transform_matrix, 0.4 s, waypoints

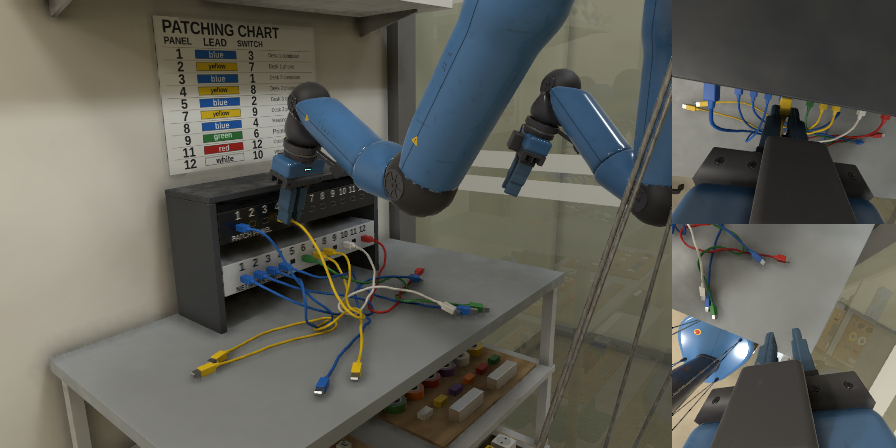R 385 -338 220, 39 8 -92, 56 -81 17, 24. L 638 80 205, 32 0 -95, 0 -100 0, 14. Base. Camera -139 761 437, 67 -70 -24, -73 -69 -4
right matrix: 0.731 0.563 0.387 0.385 0.582 -0.809 0.077 -0.338 0.356 0.169 -0.919 0.220; gripper: 0.024
left matrix: 0.947 0.003 0.322 0.638 0.002 -1.000 0.002 0.080 0.322 -0.001 -0.947 0.205; gripper: 0.014
base: 0.000 0.000 0.000

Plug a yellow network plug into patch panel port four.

right matrix: 0.731 0.563 0.386 0.385 0.583 -0.809 0.077 -0.338 0.355 0.169 -0.919 0.220
left matrix: 0.944 0.004 0.330 0.653 0.003 -1.000 0.002 0.081 0.330 -0.001 -0.944 0.205; gripper: 0.000
